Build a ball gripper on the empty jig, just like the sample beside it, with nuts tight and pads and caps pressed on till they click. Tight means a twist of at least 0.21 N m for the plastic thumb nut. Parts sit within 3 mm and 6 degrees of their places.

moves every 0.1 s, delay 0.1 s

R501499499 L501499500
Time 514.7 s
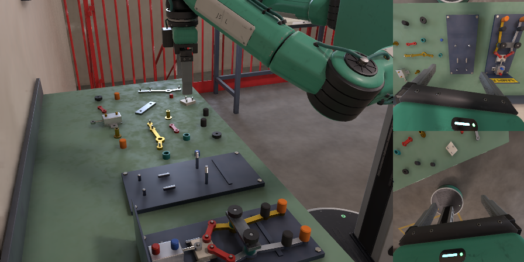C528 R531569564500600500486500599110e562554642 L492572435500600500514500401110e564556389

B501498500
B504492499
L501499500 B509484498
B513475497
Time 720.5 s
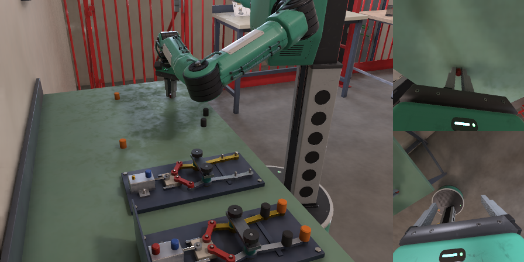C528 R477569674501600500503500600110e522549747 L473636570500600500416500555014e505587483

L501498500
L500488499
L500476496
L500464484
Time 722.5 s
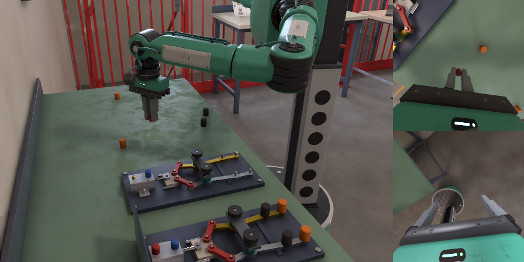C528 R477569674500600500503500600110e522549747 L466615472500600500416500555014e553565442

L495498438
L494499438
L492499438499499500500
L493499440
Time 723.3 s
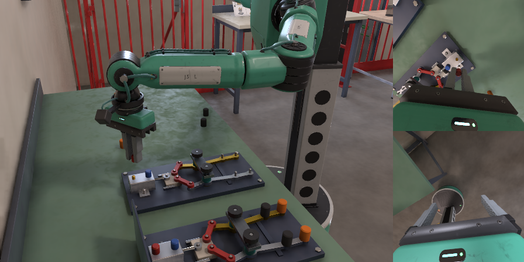C528 R477569674500600500503500600110e522550747 L461616421500600501416500554014e553564442

L500516495
L500510502
hold
hold
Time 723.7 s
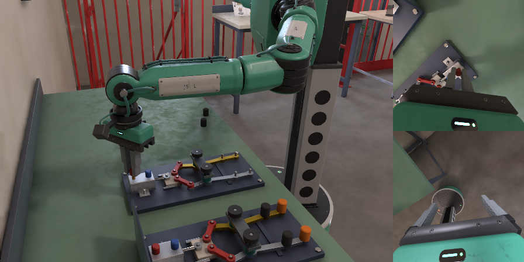C528 R477569674501600500503500600110e522550747 L461621418500600500416500554014e551565443

hold
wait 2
L501498503
hold
hold
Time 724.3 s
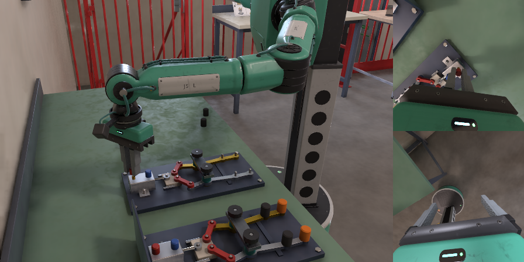C528 R477569674501600500503500600110e522550747 L461621418500600500416500554014e551565443

L501499501
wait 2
L501500501
L501501501
L501502500
L501502500
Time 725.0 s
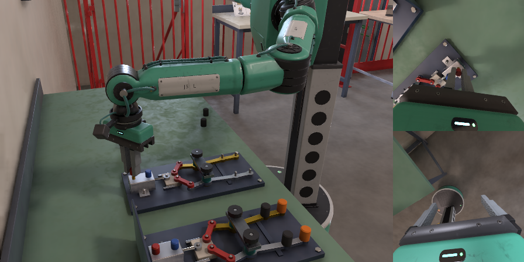C528 R477569674501600500503500600110e522550747 L461622418500600500416500554014e551566443

L501502501
L501501502
L501501501
hold
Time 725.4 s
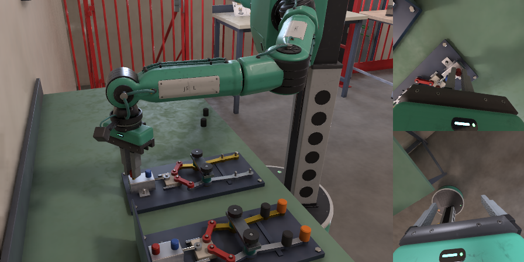C528 R477569674501600500503500600110e522550747 L461623418500600500416500554014e551566443

L501500500
L502501500
L502503500
L501505501
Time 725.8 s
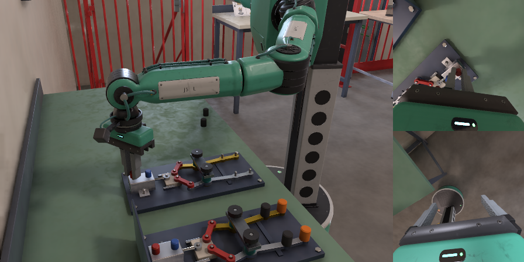C528 R477569674501600500503500600110e522550747 L461624418500600500416500554014e551566443

L500506501
L501506501
L501506501
hold
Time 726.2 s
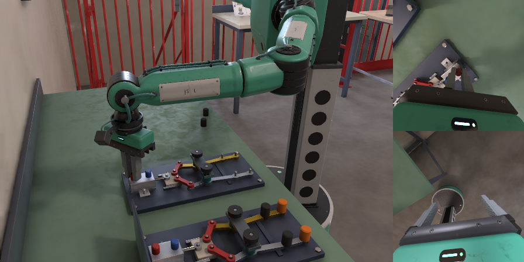C528 R477569674500600500503500600110e522550747 L461625418500600500416500554014e551567443

hold
L501503501
L501500501
L501497501
L501494501
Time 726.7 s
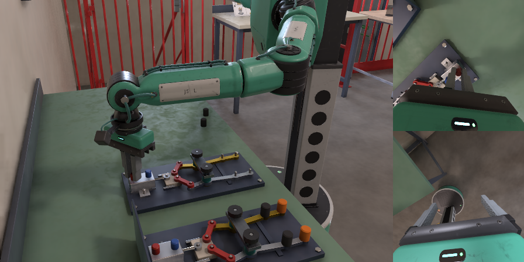C528 R477569674501600500503500600110e522550747 L461625418500600500416500554014e551567443

L501493501
hold
hold
hold
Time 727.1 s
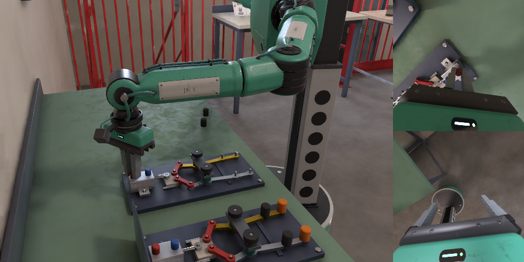C528 R477569674501600500503500600110e522550747 L461624418500600500416500554014e551566443

L501501501
L501503501500499500515
L501502501500499500508
hold
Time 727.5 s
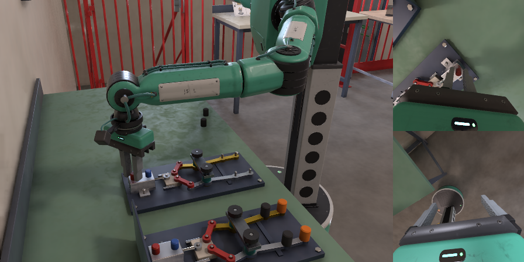C528 R477569674501600500503500600110e522550747 L461625418500600500415500553029e551567443

hold
hold
hold
hold
hold
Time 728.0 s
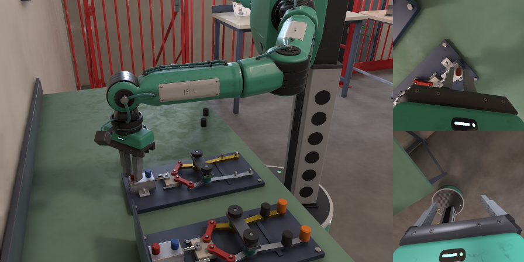C528 R477569674501600500503500600110e522550747 L461625418500600500415500553022e551567443

L501497501
L502487502
L504478506500500500520
L511478522
L519483539
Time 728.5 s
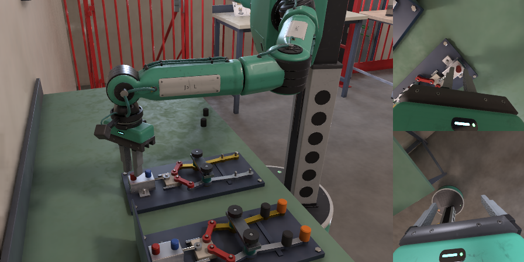C528 R477569674501600500503500600110e522550747 L461620419500600500415500553027e552565442

L525490549
L527496555
L528499556
L529500556
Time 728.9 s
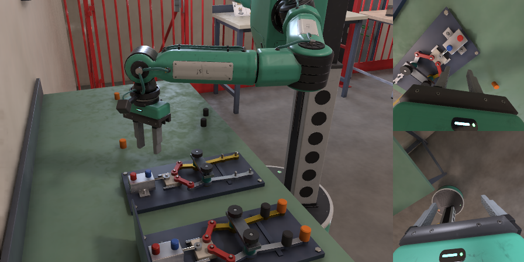C528 R477569674501600500503500600110e522550747 L470616439500600499415500553042e564563439

L529500556
L530500558
L529499557e508494498
L529498555
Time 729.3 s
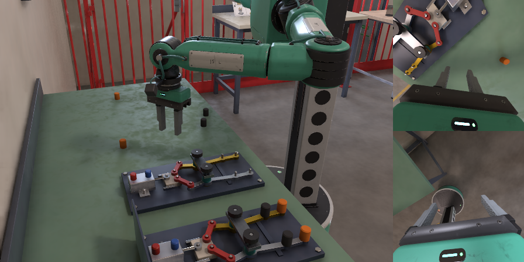C528 R477569674501600500503500600110e522550747 L482616463500600499415500553042e572560438

L528498555
L528500556
L528500556
L527501554
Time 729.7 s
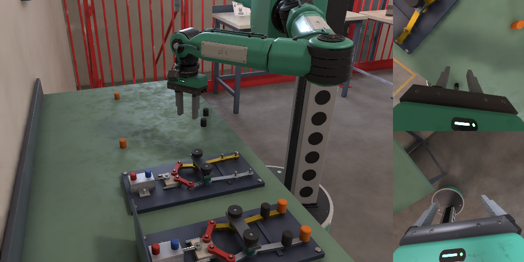C528 R477569674501600500503500600110e522549747 L494616487500600499415500553042e573559438

L524509548
L519518538
L511522523
L505521510
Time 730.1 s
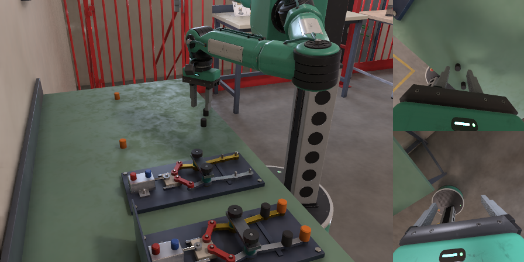C528 R477569674501600500503500600110e522549747 L503620507500600499415500553042e566563439

L502513502500501500500
hold
hold
L501499500
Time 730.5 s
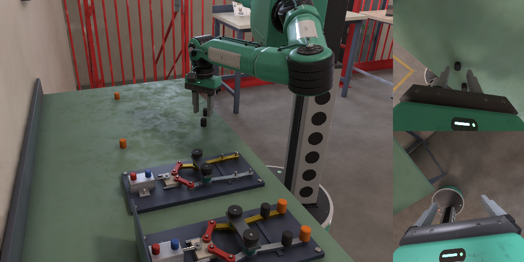C528 R477569674501600500503500600110e522549747 L504626509500600499416500554042e565566439

hold
hold
L501500499
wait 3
L502507500
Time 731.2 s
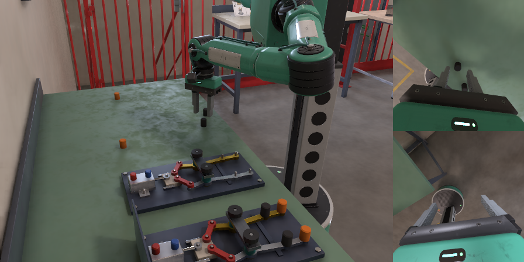C528 R477569674501600500503500600110e522549747 L504626509500600499416500554042e565565439

L503514499
L502517499
L502516500
L502512501
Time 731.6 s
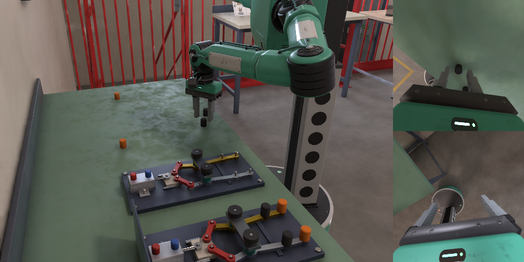C528 R477569674501600500503500600110e522549747 L504631509500600499416500554042e565567439

L501507501501499501460
L501503501500499500460
L502500501500500500472
L501499501
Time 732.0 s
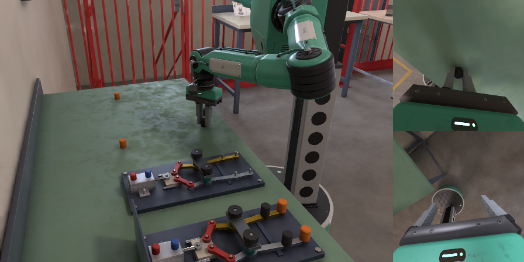C528 R477569674501600500503500600110e522549747 L505635509500600500415500553019e565568439

L501497500
L501487499
L501475496
L504463484
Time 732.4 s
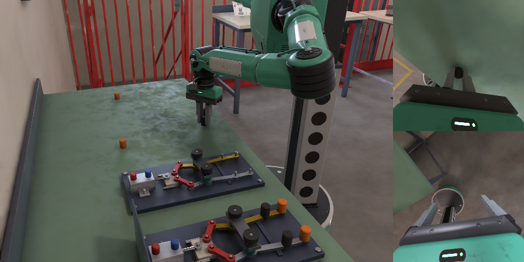C528 R477569674501600500503500600110e522549747 L505631509500600500415500553019e566566439

L507458470
L511463455
L513475445
L514485438
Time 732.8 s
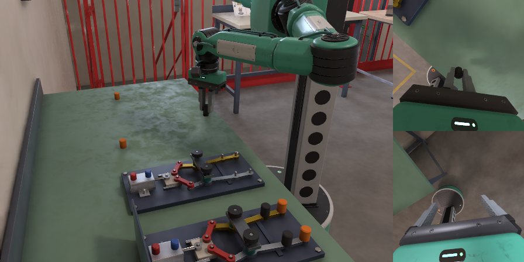C528 R477569674501600500503500600110e522549747 L507617497500600500416500553019e579557437

L514495438e548480504
L514499438e542487506
L515500438
L516500436
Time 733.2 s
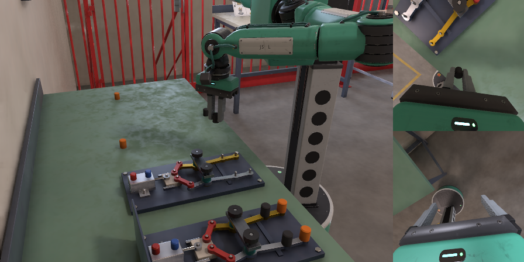C528 R477569674501600500503500600110e522550747 L514614470500600501415499553019e601548439

L516499436
L515499438
L514502442
L511511455
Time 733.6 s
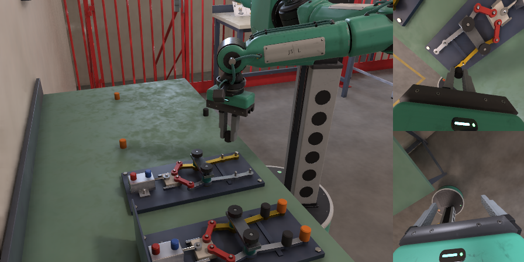C528 R477569674500600500503500600110e522550747 L520614442500600501415499553019e612542443

L508520468e498503499
L503522484
L501519496
L501510501
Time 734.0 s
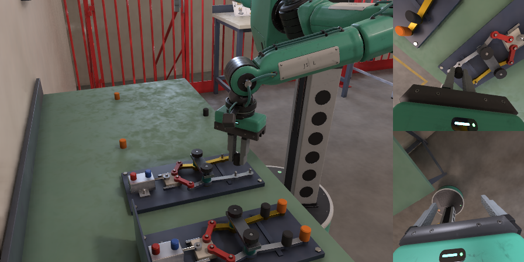C528 R477569674501600500503500600110e522549747 L524622427500600500415500553019e612542442

L500502502
hold
L501499501
hold
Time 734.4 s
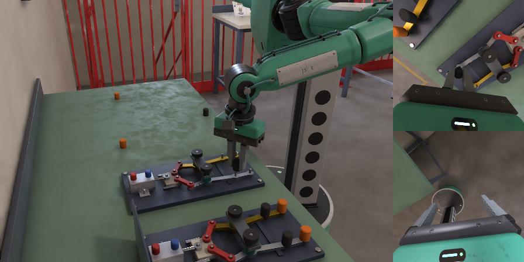C528 R477569674501600500503500600110e522549747 L524624428500600500415500553019e612542442

hold
hold
L501498502
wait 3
L500501500
L500502500
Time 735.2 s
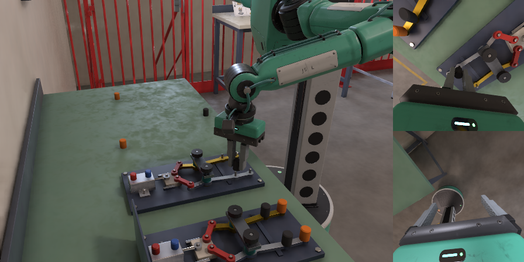C528 R477569674501600500503500600110e522549747 L524624428500600500415500553019e612542442

L501502500
L501502500
L501502501
L500501502
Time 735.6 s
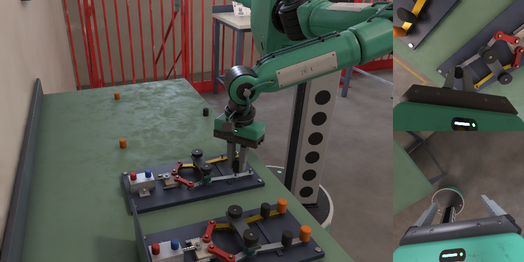C528 R477569674501600500503500600110e522549747 L524625427500600500415500553019e612543442

L500500501
L500500499
L501500499
L502501501
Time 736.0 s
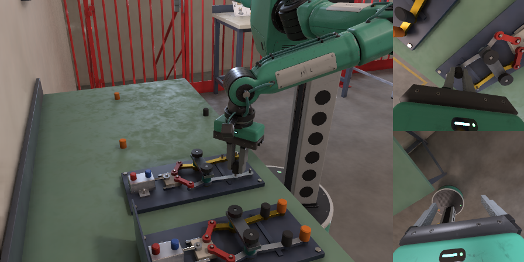C528 R477569674501600500503500600110e522549747 L523626427500600500415500553019e611543442

L501504502
L500506501
L501507500
L501505500
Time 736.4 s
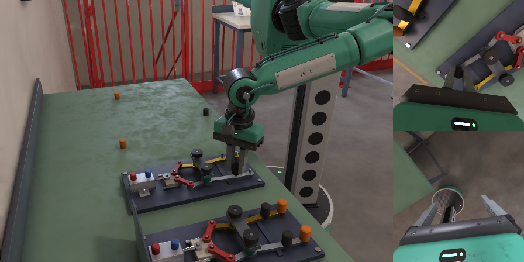C528 R477569674500600500503500600110e522549747 L523627428500600500415500553019e611543442

L501505501
L501505501
L501505501
hold
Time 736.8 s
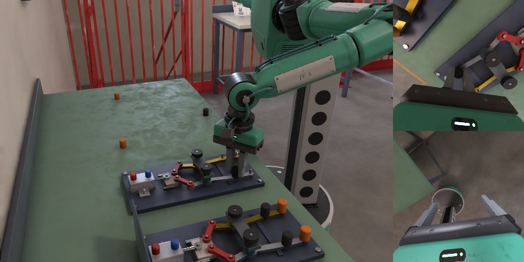C528 R477569674500600500503500600110e522549747 L523629428499600500415500553019e610543442

L501505501
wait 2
L501503501
L501501501
L501498501
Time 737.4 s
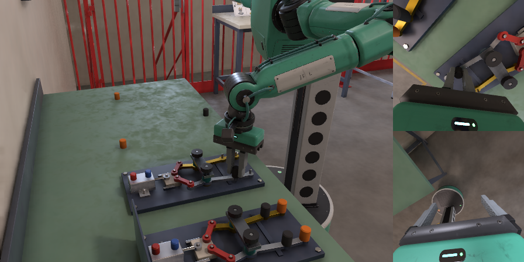C528 R477569674501600500503500600110e522550747 L523629428499600500415500553019e610543442

L501496501
hold
hold
hold
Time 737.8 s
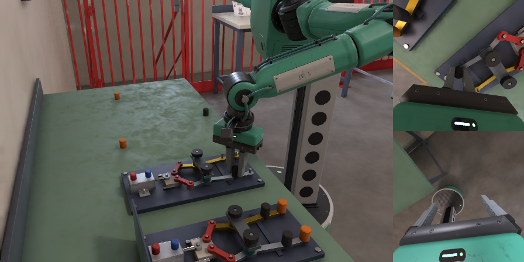C528 R477569674501600500503500600110e522549747 L523629428500600500415500553019e610543442

L501499501
L501501501500500500515
L501501501500500500508
L501498501
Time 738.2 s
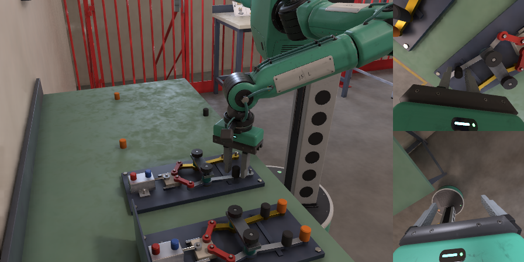C528 R477569674500600500503500600110e522549747 L523629428500600500415500553034e610543442

L501487501
L497475502499500501508
L483469511
L468471523500500500500
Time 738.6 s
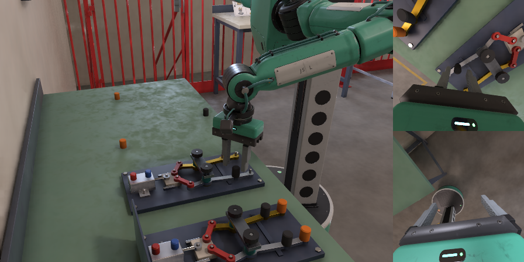C528 R477569674501600500503500600110e522549747 L522622428500600499415500553042e611542442

L459481536
L456490545
L459497551
L463500554
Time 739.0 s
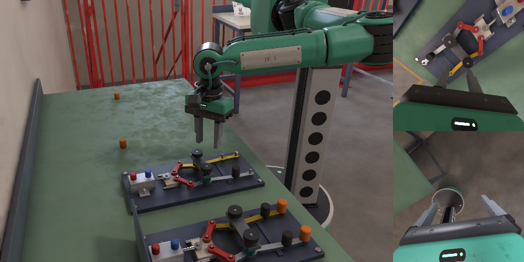C528 R477569674501600500503500600110e522549747 L502616447500600500415500553042e594550438

L468500557
L474498558
L481499561
L489500563
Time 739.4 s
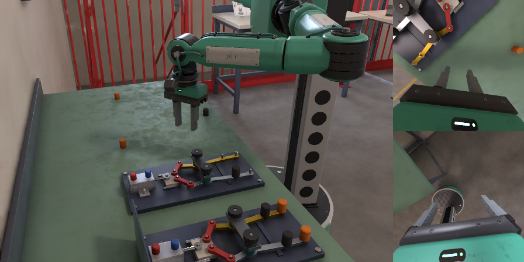C528 R477569674501600500503500600110e522549747 L490616472500600499415500553042e576558437

L498501567e462512505
L505500566
L513500564
L521501561
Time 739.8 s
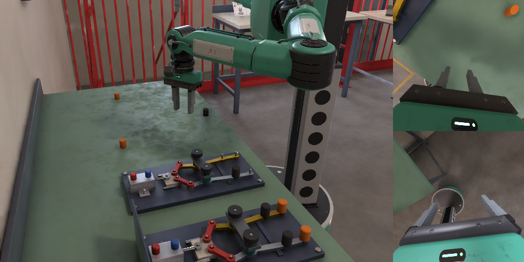C528 R477569674501600500503500600110e522550747 L490616500500600499415500553042e561563440

L526501559
L528503556
L528511548
L525519536
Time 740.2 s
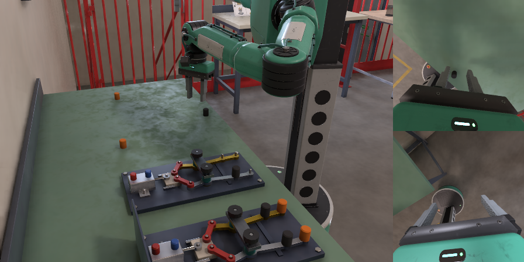C528 R477569674501600500503500600110e522550747 L500618522499600499415500553042e551568443

L520522520
L514520508
L507512502
L503504500
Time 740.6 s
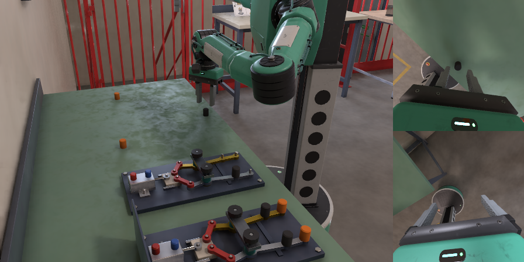C528 R477569674501600500503500600110e522550747 L507627530500600500415500553042e546574446

hold
hold
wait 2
L500500499
hold
